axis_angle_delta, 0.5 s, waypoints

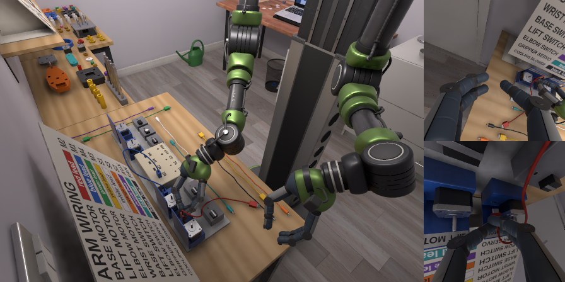R 565 115 888, 68 47 -56, -55 84 3, 0, tips 0 -5 143, 12 -2 143, -12 14 149. L 464 339 1017, 59 -2 -81, 25 -94 21, 19, tips 0 18 145, 12 -18 146, -12 -17 146. Base. Camera 722 448 1502, -43 -58 -70, -81 58 2

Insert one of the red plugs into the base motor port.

right position: 0.0 0.0 -0.5; rotation: -0.43 0.90 -0.01 0.3; gripper: 0.1; thumb: 0.0 1.4 -0.7; index: 0.0 -0.7 -0.3; middle: 0.0 -2.1 -0.9
left position: 0.0 0.0 0.0; gripper: 1.9; thumb: 0.0 0.1 0.1; index: 0.0 0.0 0.0; middle: 0.0 0.0 0.0
base: 0.0 0.0 0.0
